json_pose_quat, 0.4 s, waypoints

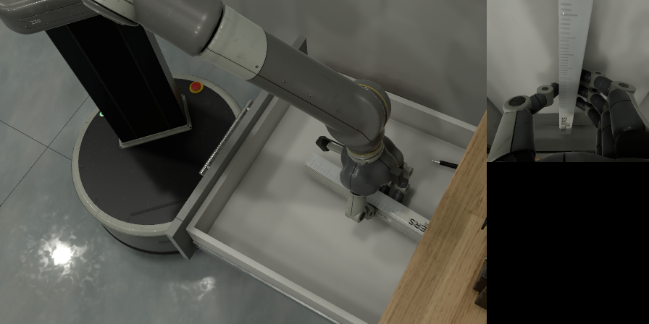R 591 497 46, 13 11 -98, -63 78 0, 27, tips 0 -26 175, 30 25 177, 0 25 177, -30 25 177. Camera 1000 298 1091, -48 -2 -88, 23 96 -15
{"arm": {"position": [0.591, 0.497, 0.046], "rotation": [0.082, -0.333, 0.939, 0.030], "gripper": 0.027, "thumb": [0.000, -0.026, 0.175], "index": [0.030, 0.025, 0.177], "middle": [0.000, 0.025, 0.177], "ring": [-0.030, 0.025, 0.177]}}

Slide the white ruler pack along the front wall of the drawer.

{"arm": {"position": [0.582, 0.489, 0.063], "gripper": 0.013, "thumb": [0.000, -0.005, 0.167], "index": [0.030, 0.012, 0.173], "middle": [0.000, 0.012, 0.174], "ring": [-0.030, 0.012, 0.173]}}
